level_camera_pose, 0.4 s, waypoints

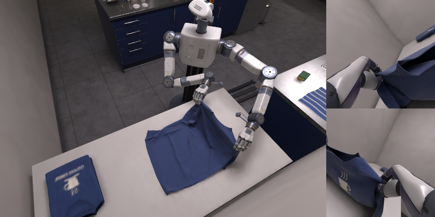R 264 1011 775, -20 76 -62, -54 -61 -58, 0, tips 16 51 119, 19 61 126, 3 56 125, -12 52 122, -27 55 109. L 441 1010 439, -40 75 -52, 46 66 60, 0, tips 14 -49 120, 19 -58 126, 4 -59 125, -12 -52 122, -27 -54 109. Base. Camera 1183, 0 81 59, 100 0 0
R566753444480576438446439442000t500500500i500500500m500500500r500500500l500500500 L610753360460575448546566560000t500500500i500500500m500500500r500500500l500500500 B500500500

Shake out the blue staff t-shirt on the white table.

R572760447480577439446440442000t504522487i501478491m501492496 L616760363461576449547565560000t505478488i500521491m501510495r500499500
